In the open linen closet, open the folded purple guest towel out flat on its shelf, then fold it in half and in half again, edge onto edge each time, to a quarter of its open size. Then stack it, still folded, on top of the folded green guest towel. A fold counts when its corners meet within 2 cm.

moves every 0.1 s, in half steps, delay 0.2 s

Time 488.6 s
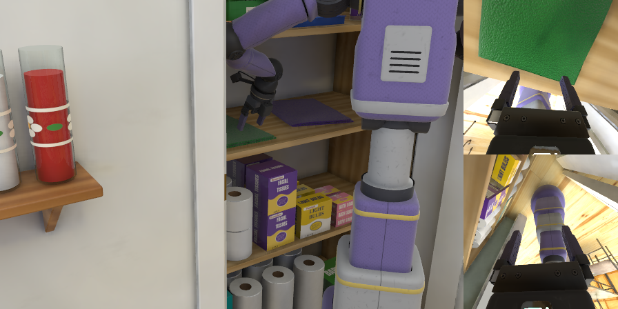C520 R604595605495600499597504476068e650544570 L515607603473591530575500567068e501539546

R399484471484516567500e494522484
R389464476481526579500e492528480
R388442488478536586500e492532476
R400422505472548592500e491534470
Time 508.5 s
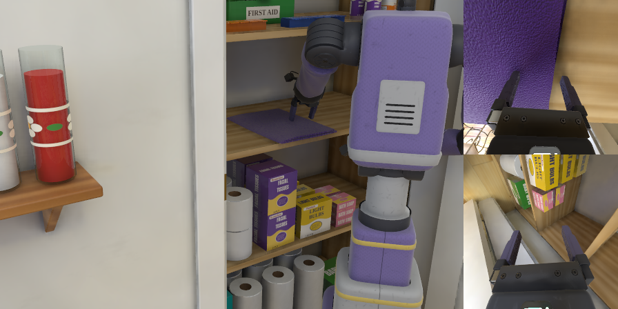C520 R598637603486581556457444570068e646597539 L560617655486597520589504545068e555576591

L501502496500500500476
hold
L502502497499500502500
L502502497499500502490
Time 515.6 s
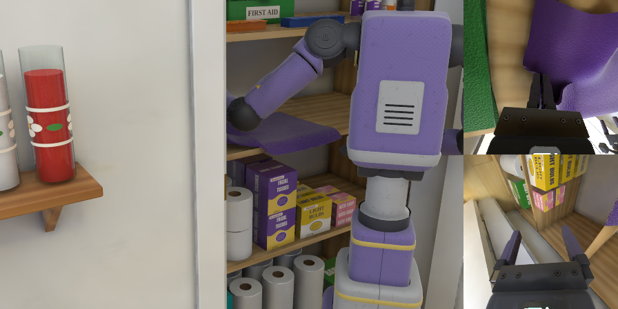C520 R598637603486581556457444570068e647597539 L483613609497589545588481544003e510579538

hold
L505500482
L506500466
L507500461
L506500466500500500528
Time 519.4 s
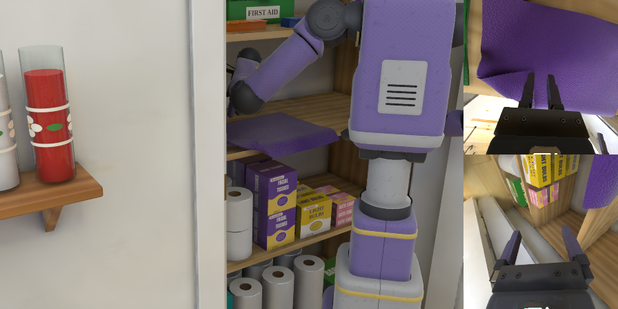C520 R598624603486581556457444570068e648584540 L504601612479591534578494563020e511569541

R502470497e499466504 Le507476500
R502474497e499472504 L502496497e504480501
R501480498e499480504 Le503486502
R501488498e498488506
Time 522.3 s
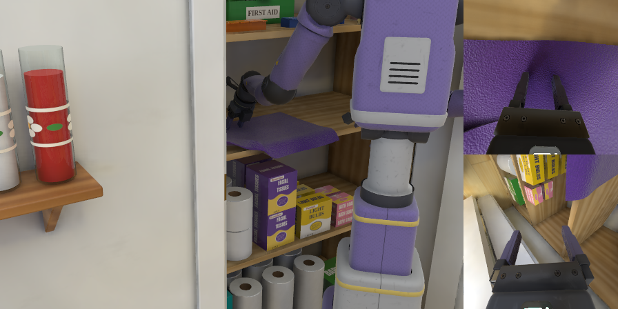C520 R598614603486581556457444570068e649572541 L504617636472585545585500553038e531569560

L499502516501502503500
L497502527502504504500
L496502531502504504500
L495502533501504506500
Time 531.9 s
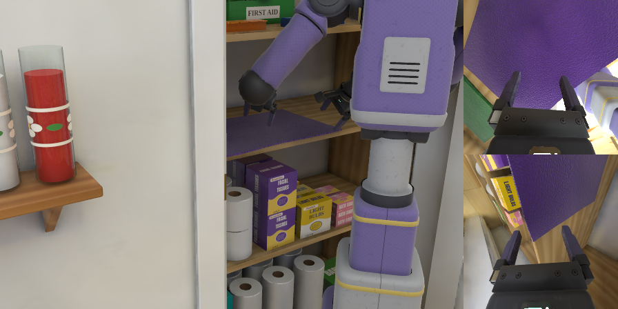C520 R577608626468579552458439567068e630564560 L521604613489589545589529464066e516563536

L487500477497518508500e523516480
L481502463494524513500e532518471
L471504449492530519500e537518462
L463506437490532522500e544516455
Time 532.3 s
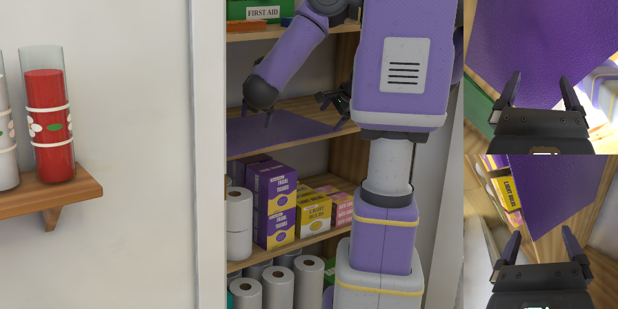C520 R577608626468579552458439567068e630564560 L519604610489589544585531457066e518564533

L459510424484532523500e547514455
L461510418483532522500e548510457
L464508421484528520500e544506462
L472506431484520516500e534502470
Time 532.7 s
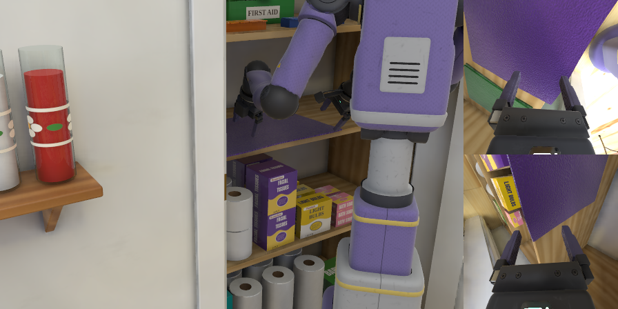C520 R577608626468579552458439567068e630564560 L511606597486591540566538436066e527568523

L483504450488514511500e523500484
L492502476e511500495
L498500492
L501498498499500502500
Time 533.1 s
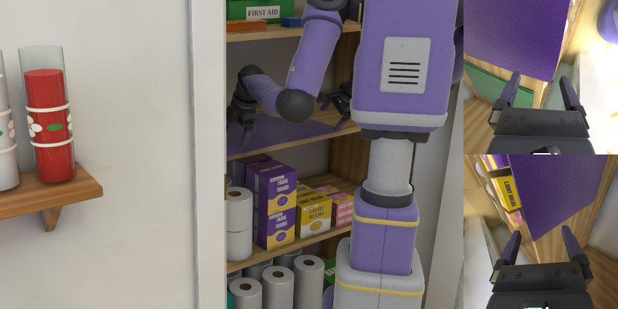C520 R577608626468579552458439567068e630563560 L505607582481593532549537421066e535568515

L501498498
hold
R507514497502500501490 L511512495502500501492
R513540499 L527534489
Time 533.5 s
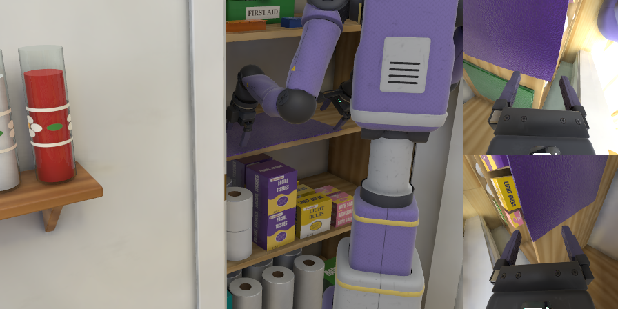C520 R577608626468579552458439567068e630563560 L505608582480593532548537421066e536568515

R513554499500500500488 L529546488502500501490
R509554497 L520550492
R505542496 L511542495502500501500
R502522497 L505526496
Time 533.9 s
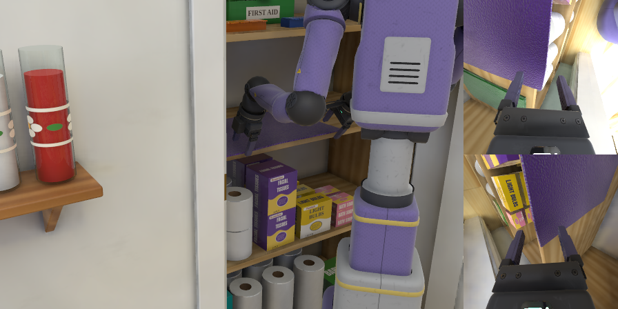C520 R579618626467579552458439567056e629564560 L509616581480592533548538421056e540568513

R501506498500500500494 L501510498500500500494
R500500500 L499500502
R501496498500502500490 L498498503500500500490
R501494498 L497498505
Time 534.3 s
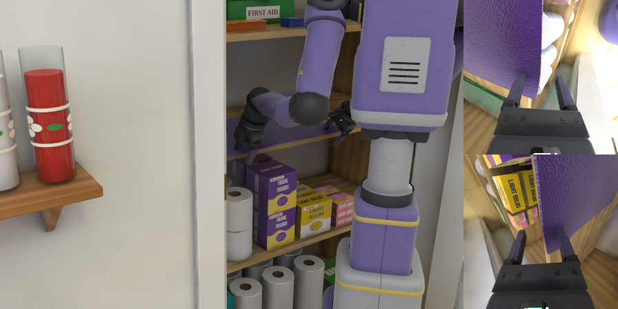C520 R579622626467579552458438567050e626563560 L510621581479592533548539421050e542569514

R504494498498500499487 L497498505498498499487
R502492497 L494496508
R502494497499500497487 L496496507498500499487
R499490502 L493494507
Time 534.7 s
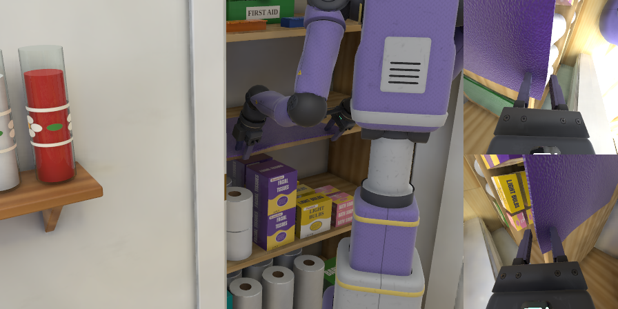C520 R578621627467579552459438567029e626563560 L509620582479592533548539422028e541569515

R499490504498500499491 L494494506501500498490
R498488506500500500491 L494490508501500498491
R497490505500500500493 L494492508498500499493
R499494502498500499495 L497496505498500499494
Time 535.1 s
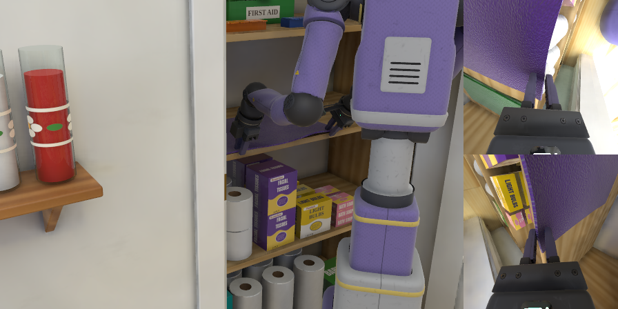C520 R578618628467579552459438567011e626562561 L507618584479592534548540422014e539570517

L500498500500500500494
R503502495 L502498497500500500495
R504498493497500498500 L503496495498500499495
R507488490493500496500 L504488493495500497500e499502504
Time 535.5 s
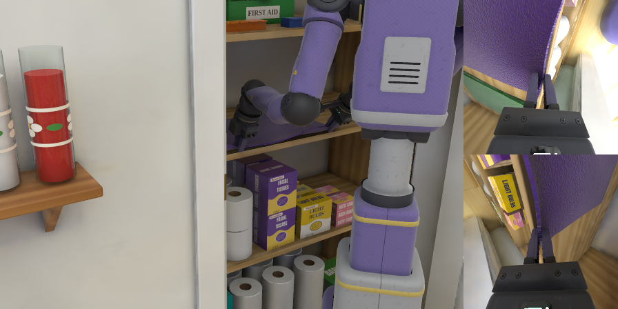C520 R577617629467579553459438567005e625562562 L507617585479592534548539422009e538570518

R510476485490500493490 L506476487492500494500e494502506
R512464482488500492500 L508466484488500492500
R509462482488500492500 L507466486487500494500
R509468487490500493500 L508470488489500495500
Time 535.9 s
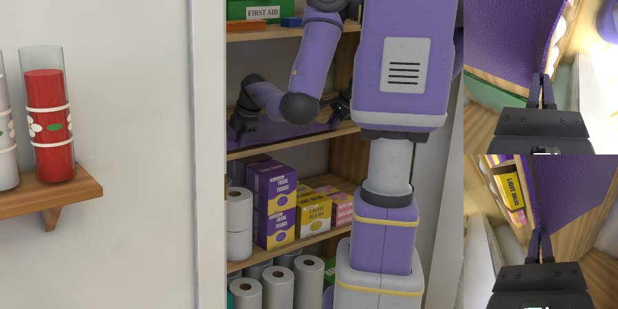C520 R578613627470582548457443570003e628562562 L507613584482594530549535420004e538570518

R507478490491500496500 L506478492493500496500
L503490495497500498490
R502496497
hold
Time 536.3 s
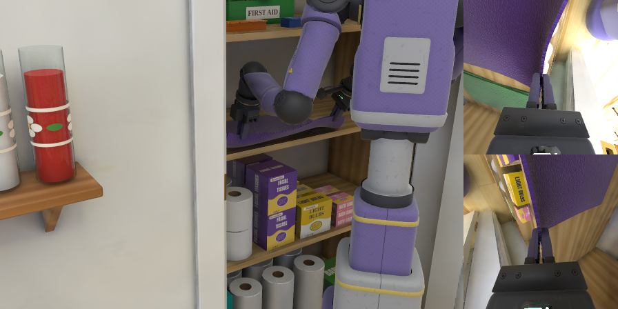C520 R580608625474587542454450574003e630561563 L508608582486596524550528418004e535569519

hold
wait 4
L498498499500498500500
hold
hold
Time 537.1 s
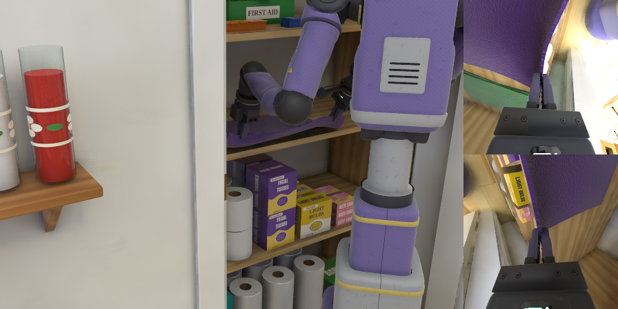C520 R580607625474587542454450574003e630561563 L508608582485596523550527418003e534569519

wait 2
R509488487495500497500 L506488492499502494500
R514476476490500493500 L508478484498502492500
R518466469487500491500 L512468479498502489500
R519458467483500489500 L514460476497502486500
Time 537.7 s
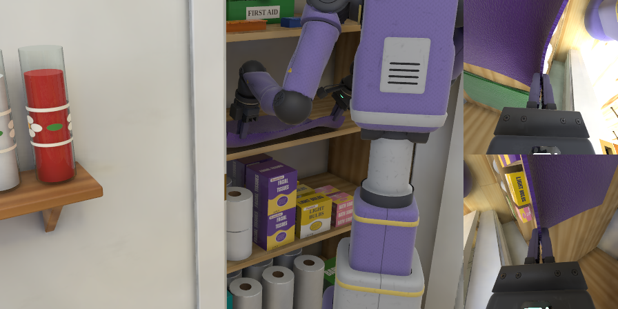C520 R580607624474588541454452575003e631561563 L509607582487596523550526418003e534569519

R519454467485500490500 L513456477500504486500
R517452471487500491500 L511456481503504488500
R515450474487500494500 L508456484506502487500
R513448477491500496500 L507456486506502487500e478480486
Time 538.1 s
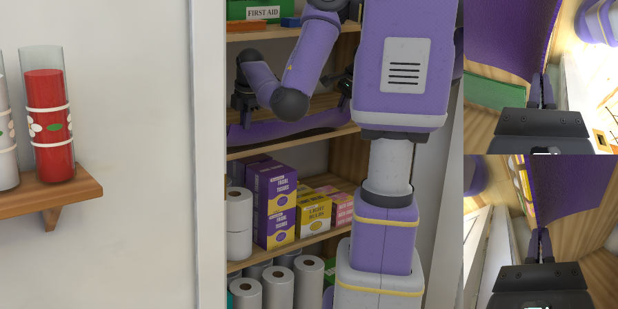C520 R584598617481593532451463579003e634560564 L511598578497597523551521417003e532567516

R511454481493500496500 L508460488506502492500e470472480
R506464484 L507470490504502493500e472476484
R503480492 L503484492e483486493
R502492497
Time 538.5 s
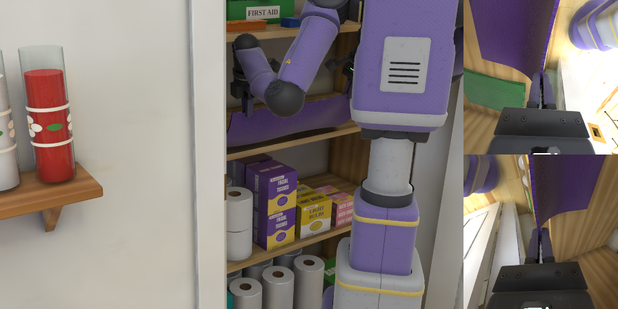C520 R587587613484595525450470581003e636558567 L512589575505596527551521417003e528563512

L501498498
hold
hold
L502498497
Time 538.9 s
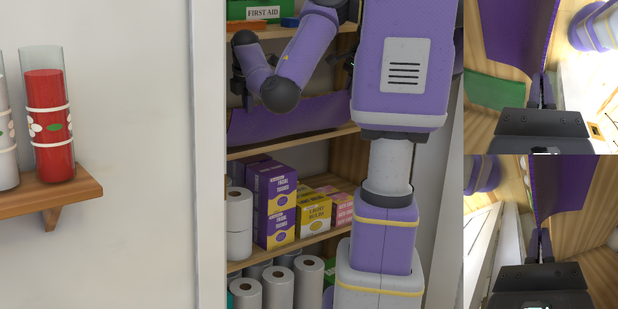C520 R587585612485596525450471581003e636557567 L513587574507596528551521417003e526561511

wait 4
R495498511505500503500 L494498513506500506500
R488498525512500508500 L484498530511498512500
R483498539518500512500 L477498542517498518500
R479498546524500514500 L472498549520496523500
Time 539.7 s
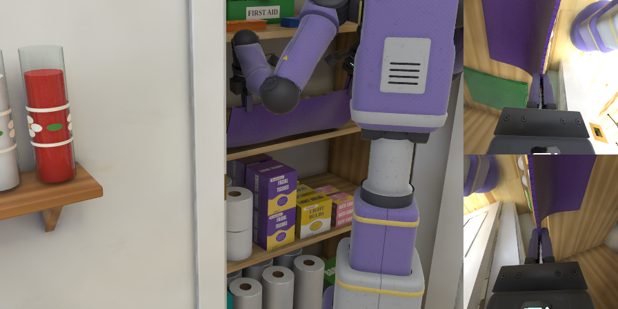C520 R586585614483595527450468581003e635557567 L511587577503595531551525417003e526561512

R477502549526500515500 L472500553525496527500
R477508549526500515500 L473506552529496529500
R478514548525500517500 L475514551525494527500
R480520544523500516500 L475520551519494522500
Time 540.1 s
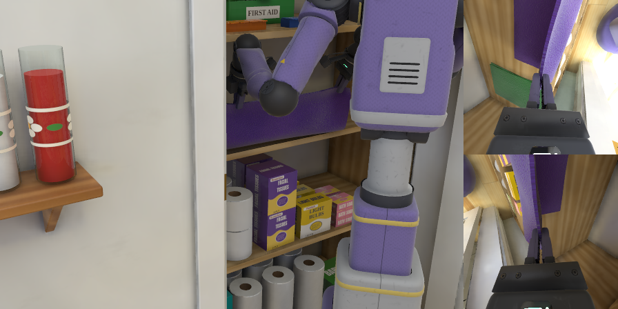C520 R580586625474587542454450574003e634556568 L505588589487588545546546424003e526564516

R480524544523500513500 L477526549509494516500
R482526541519500511500 L479528546501494510500e499518552
R486524532514500507500 L482524538496494507500e497514551
R493518522510500507500 L486518529494494506500
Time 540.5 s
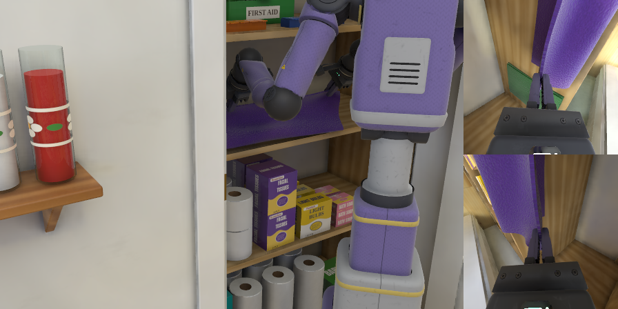C520 R575591636465576555460435565003e630557567 L500593600473580553542559431003e529568522

R499508509 L494510513
hold
hold
hold
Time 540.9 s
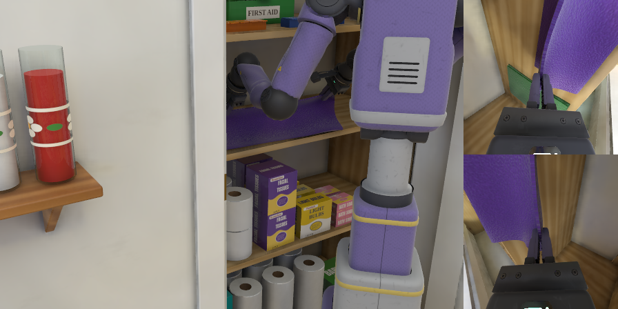C520 R573595641463571559462430561003e626556568 L497597606470581550543558431003e528570530

hold
L500498500
hold
hold
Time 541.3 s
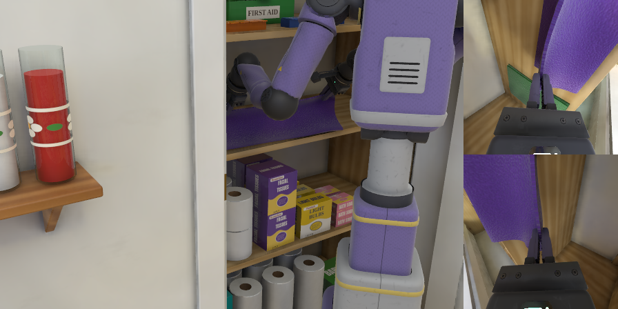C520 R574595640463571559462430561003e626556568 L497597606470581550543558431003e528570530

Re499510502 Le498510503
Re501518503 Le494518506
Re503520507 Le491520506
Re503522507 L501496498e490522508
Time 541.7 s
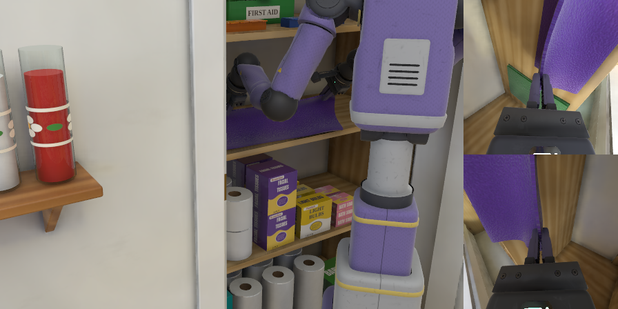C520 R574595640463572559462430561003e626557568 L497597606470581550543558431003e528571530

R501496498e504526508 Le487526508
Re505528511 L499496497e486530510
R502496497e505530511 Le485532512
Re502530511 Le484532513
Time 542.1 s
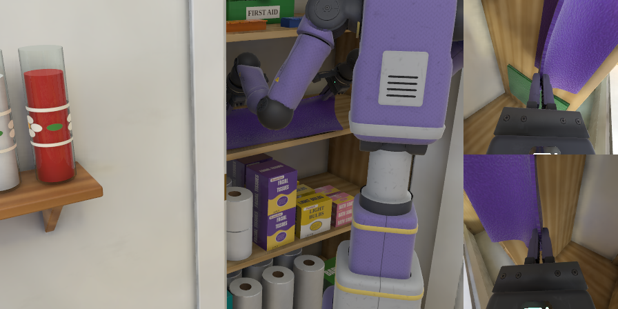C520 R574595640463571559463430561003e628562569 L497597606470581550543558431003e526576531

Re502530511 Le484532516
Re501528513 Le483532518
Re501528513 Le483530518
Re501526513 Le482528517
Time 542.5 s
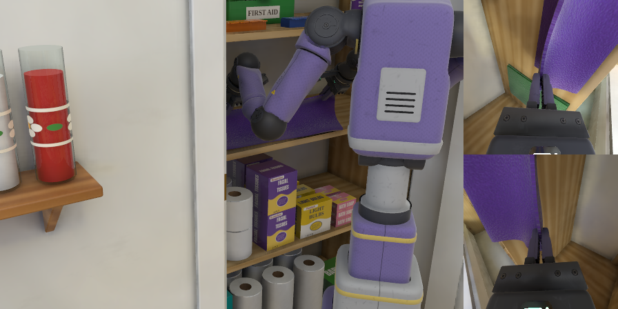C520 R574594640463571559462430561003e629569571 L497597606470581550543558431003e523583533

Re498526513 Le482528519
Re498524513 Le485526519
R501500498e498518511 Le486522517
Re497514508 L501498498e488516514
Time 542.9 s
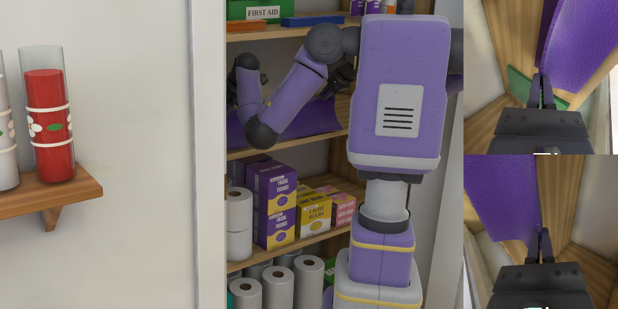C520 R574594640463571559462430561003e629576573 L497597606470581550543558431003e519590537

Re498512506 Le491512511
hold
Re498504503 Le497504505
hold
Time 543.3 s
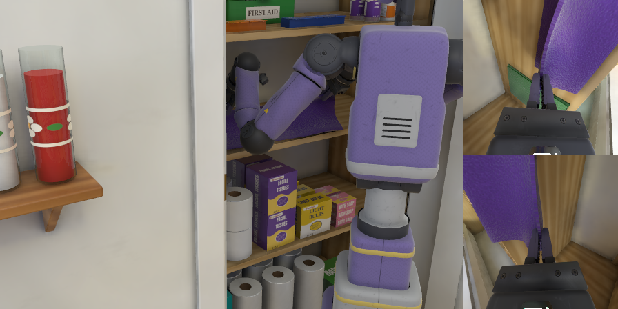C520 R574595640463571559462430561003e629580575 L497597606470581550543558431003e517594539

hold
hold
L501500496
hold
R502504501502502501500 L501504503
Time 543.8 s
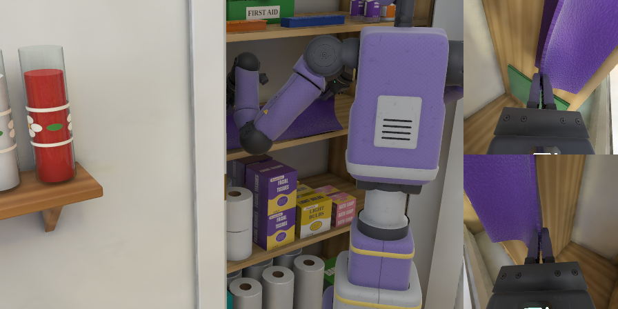C520 R573595640463571559462430561003e629580576 L497597606470581550543558431003e517594540

R499514512499506504500 L501512510497502501500
R496526521498508506500 L498522518493506500500
R494534527499508509500 L494530523491506499500
R492538526499508509500 L494534523491506499500
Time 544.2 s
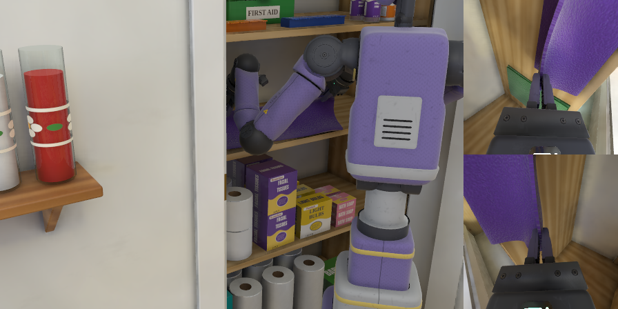C520 R573596642463571560465430562003e628580576 L497599607470582549542557430003e516594540

R491542521500506507500 L497538519489506498500
R493540514501504506500 L497536515488506497500
R495534511502504504500 L498528511488504497500
R498524503 L499518504492502497500
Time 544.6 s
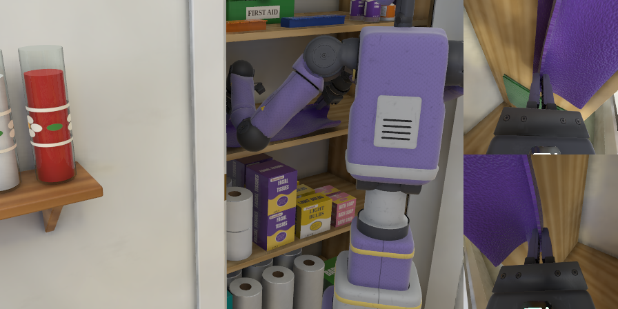C520 R571605648462570561472429564003e624579575 L496607613474586543540551424003e515593544

hold
R502500497 L501500498
L501500498
hold
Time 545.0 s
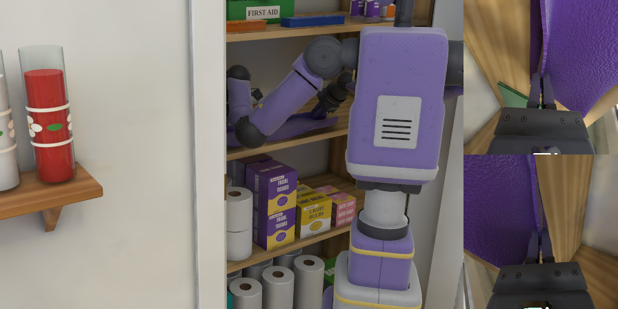C520 R570611650462569562474428564003e621579575 L495611615476589539539545420003e514592546

hold
R508502488492500497500 L503502495491500496500
R512506482484500492500 L504506493481500489500
R512506482481500489500 L504508491478500486500
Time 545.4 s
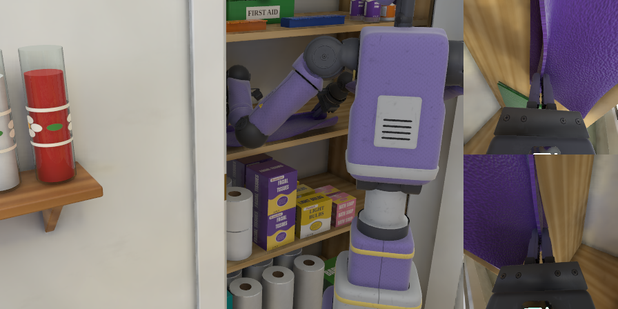C520 R570611650462569561474429565003e621579575 L495611615477590538540544420003e514592546

R511506481481500489500e494474513 L504508491480500487500
R508504484488500492500 L503506492487500494500
L503504495494500498500
R503496495
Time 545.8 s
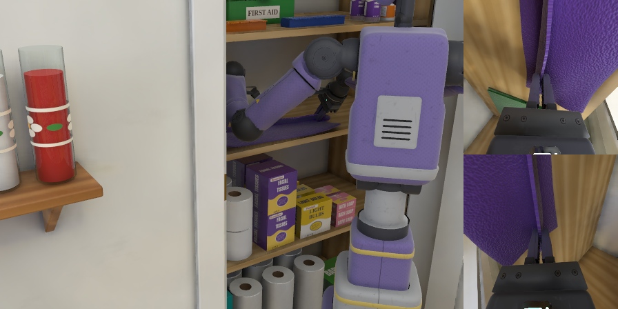C520 R572613647467579552469439573003e620576577 L496613614485595526543530415004e512590551

L502504494
hold
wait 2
R503498492
hold
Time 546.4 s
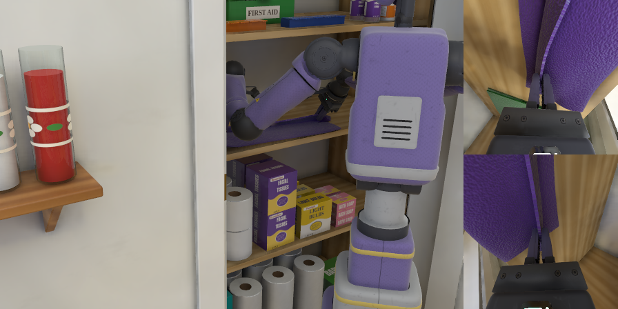C520 R572613647468580551468441574003e621575577 L496613614485596524543528414004e511589551

R503498495
hold
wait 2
R504484493503502499500 L503494492507500500500
R504470491506502499500 L505482489516502501500
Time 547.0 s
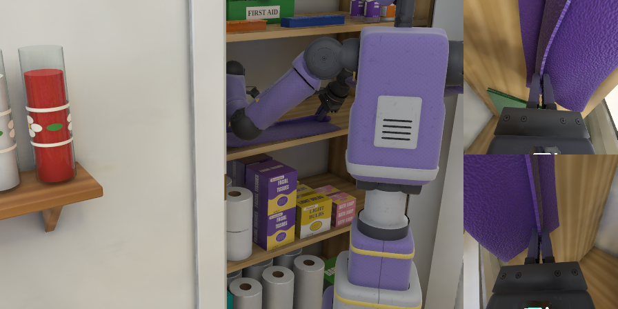C520 R572613647468580551468441574003e621576577 L496613614485596524543528414004e511589551

R506460487508500498500 L509470487521504502500
R507454483509500497500 L511460483528506502500
R509454482508500496500 L512458482531508501500
R511454481504500493500 L512458479529508500500
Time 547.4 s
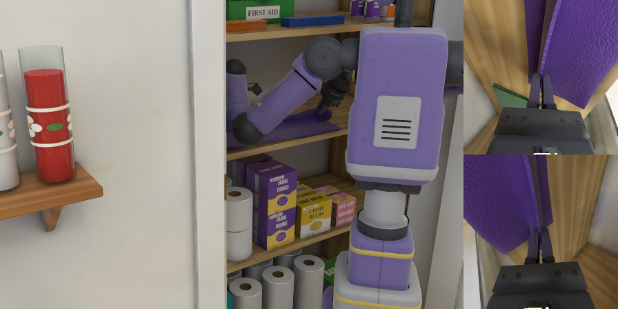C520 R573606645469578555468437571003e624577577 L497608612485592537540540418003e513591547

R511456476504502491500 L514458478530510498500
R513458473502502489500 L516458477530512498500
R517460471502502489500 L516458472531514497500
R518464469501502488500 L519460467528516495500
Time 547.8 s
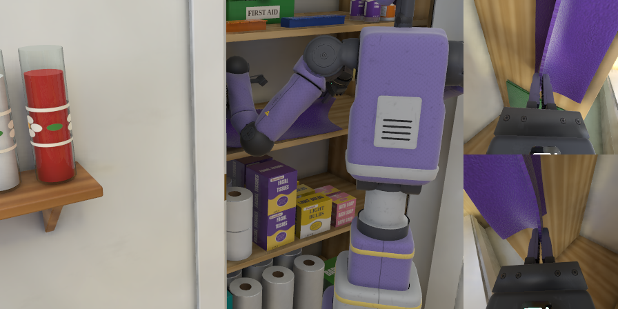C520 R575596641475577558465436569003e627577578 L500599608489581558535557426003e517595539

R522468464496500485500 L522462464521514490500
R522470460492500483500 L525466459512514486500e501492469
R525472456488502482500 L530466452503516481500e484478456
R527478456486502481500e507474512 L534468446498516477500e478468449
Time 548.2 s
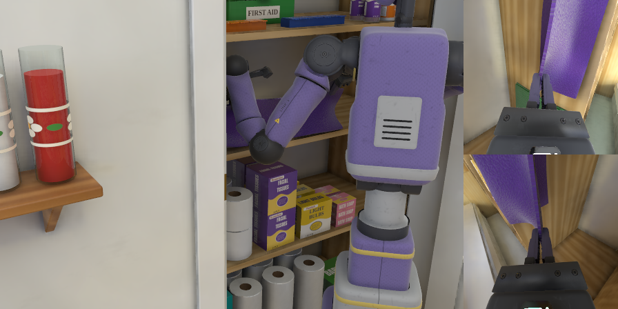C520 R579588634483580558460441570003e630575579 L504590601500570572532568434003e522598533

R524492461487500484500e511474512 L532480449494512477500e483468453
R520506470486500488500e512480508 L528494458490508479500e491472460
R514520478488500492500e511488505 L520514470488506485500e500480464
R510528485492500494500e513494502 L512530482491504489500e508492477
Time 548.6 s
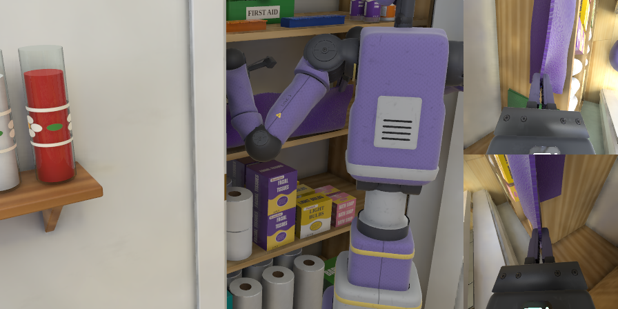C520 R583585626492585551454451574003e632571581 L510585591516570570535562430003e519592522

R506520492e506496502 L507522490494500494500
L502506494497500498500
hold
hold
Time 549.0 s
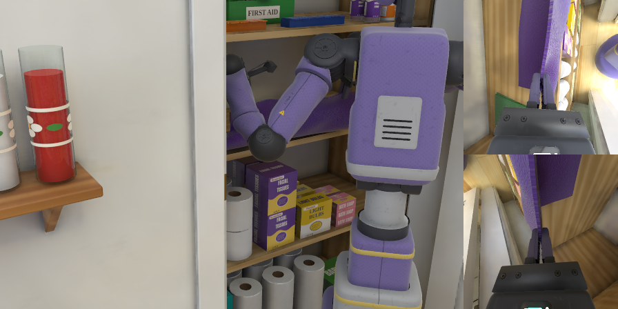C520 R585590623496589546452458577003e635569581 L513590587524573564538554425003e521590516

hold
hold
hold
R503500499
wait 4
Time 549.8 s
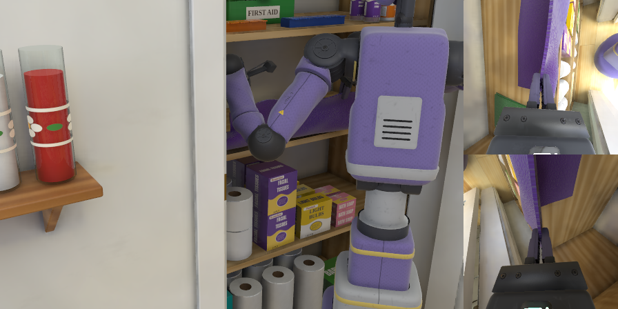C520 R585590623496589546452458577003e635569581 L512590587525573564537554424003e521590517

R493500510503500502500 L492500512503496507500
R485500526506498506500 L481504528504492515500
R479504539509498511500 L473510540500488522500
R473508544512498515500 L470516548496486524500
R473512544514498519500 L469520549494484523500
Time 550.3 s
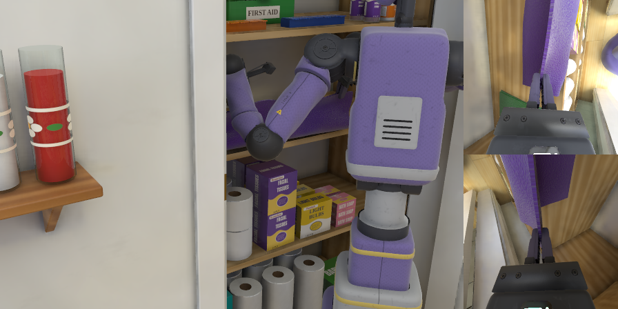C520 R583590627493587548453454576003e634569581 L509591591517573566536558427003e520590518

R474518543513500523500 L470524545490482522500
R475524541512500525500 L475528541485484519500
R479530539510500524500 L478530536481486514500
R481534535508500520500 L482534531474486509500
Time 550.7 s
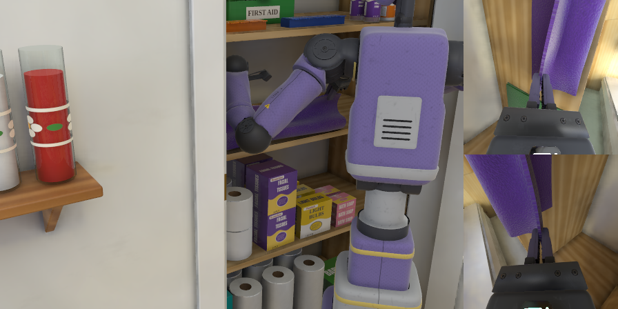C520 R577594638480581555461442571003e631570581 L503596603496579561535558427003e514588525

R482538531507498519500 L483536525468488505500
R485542526505498518500 L486538522467490502500
R488542521504500515500 L489538517470492502500
R493536514503500509500 L492532512474494502500
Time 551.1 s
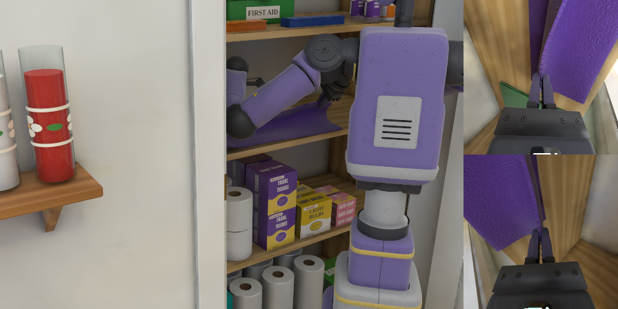C520 R572603647468575559469433568003e628574579 L498605610487590542539544419003e507583536

R496530507503498507500 L494524506478496500500
R499516502 L497512501
hold
hold
